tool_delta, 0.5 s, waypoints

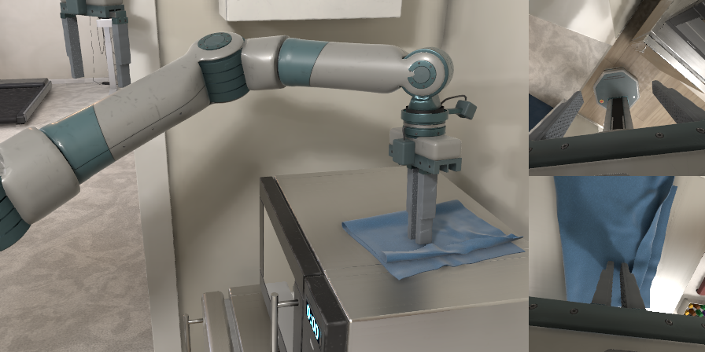R 252 426 759, 4 99 -13, 29 -14 -95, 13. L -327 234 1053, 0 100 0, 83 0 -56, 128. Camera 442, 0 39 92, 100 0 0

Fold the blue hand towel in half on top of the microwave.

R500521506507500500549 L500500500500500500500
